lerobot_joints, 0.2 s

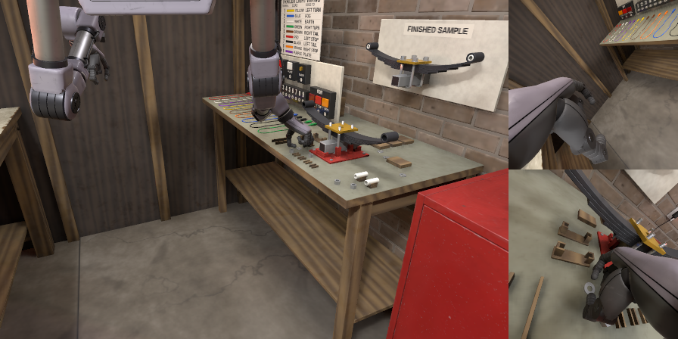R joints 19 4 45 -35 -71 108, 460 -419 863, 0 0 -100, -10 -99 0, 14, tips 16 26 108, 23 66 110, 5 44 74, -11 40 66, -27 37 60. L joints 1 10 129 8 -92 6, 441 299 1143, 0 0 -100, -100 1 0, 38, tips 15 -10 115, 24 -82 117, 5 -43 74, -11 -40 66, -27 -38 59. Torso joints 758. Base. Camera -801 -149 1353, 91 -6 -41, -7 -100 -1
{"right_j1.pos": 18.5, "right_j2.pos": 4.1, "right_j3.pos": 45.5, "right_j4.pos": -35.1, "right_j5.pos": -71.3, "right_j6.pos": 108.0, "right_grip.pos": 15, "right_thumb_x.pos": 15.6, "right_thumb_y.pos": 25.9, "right_thumb_z.pos": 108.3, "right_index_x.pos": 22.7, "right_index_y.pos": 66.4, "right_index_z.pos": 109.7, "right_middle_x.pos": 5.0, "right_middle_y.pos": 43.8, "right_middle_z.pos": 74.3, "right_ring_x.pos": -11.3, "right_ring_y.pos": 40.1, "right_ring_z.pos": 66.0, "right_little_x.pos": -27.0, "right_little_y.pos": 37.5, "right_little_z.pos": 59.8, "left_j1.pos": 0.8, "left_j2.pos": 10.0, "left_j3.pos": 129.2, "left_j4.pos": 8.3, "left_j5.pos": -92.5, "left_j6.pos": 6.0, "left_grip.pos": 39, "left_thumb_x.pos": 15.5, "left_thumb_y.pos": -10.0, "left_thumb_z.pos": 114.9, "left_index_x.pos": 24.0, "left_index_y.pos": -82.4, "left_index_z.pos": 116.7, "left_middle_x.pos": 5.0, "left_middle_y.pos": -43.3, "left_middle_z.pos": 73.9, "left_ring_x.pos": -11.3, "left_ring_y.pos": -40.1, "left_ring_z.pos": 65.9, "left_little_x.pos": -27.1, "left_little_y.pos": -37.9, "left_little_z.pos": 59.0, "t1.pos": 757.7, "forward.pos": 0.0, "left.pos": 0.0, "turn_left.pos": 0.0}

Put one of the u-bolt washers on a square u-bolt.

{"right_j1.pos": 18.9, "right_j2.pos": 4.2, "right_j3.pos": 44.0, "right_j4.pos": -35.3, "right_j5.pos": -70.3, "right_j6.pos": 108.6, "right_grip.pos": 15, "right_thumb_x.pos": 15.7, "right_thumb_y.pos": 25.8, "right_thumb_z.pos": 108.3, "right_index_x.pos": 22.6, "right_index_y.pos": 66.8, "right_index_z.pos": 109.1, "right_middle_x.pos": 5.0, "right_middle_y.pos": 43.8, "right_middle_z.pos": 74.8, "right_ring_x.pos": -11.3, "right_ring_y.pos": 40.4, "right_ring_z.pos": 65.8, "right_little_x.pos": -27.0, "right_little_y.pos": 37.5, "right_little_z.pos": 60.0, "left_j1.pos": 0.8, "left_j2.pos": 10.0, "left_j3.pos": 129.2, "left_j4.pos": 8.3, "left_j5.pos": -92.5, "left_j6.pos": 6.0, "left_grip.pos": 39, "left_thumb_x.pos": 15.5, "left_thumb_y.pos": -9.9, "left_thumb_z.pos": 114.9, "left_index_x.pos": 23.7, "left_index_y.pos": -82.4, "left_index_z.pos": 116.7, "left_middle_x.pos": 5.0, "left_middle_y.pos": -43.1, "left_middle_z.pos": 74.0, "left_ring_x.pos": -11.4, "left_ring_y.pos": -40.0, "left_ring_z.pos": 65.9, "left_little_x.pos": -27.4, "left_little_y.pos": -37.8, "left_little_z.pos": 58.8, "t1.pos": 757.7, "forward.pos": 0.1, "left.pos": -0.1, "turn_left.pos": 0.0}
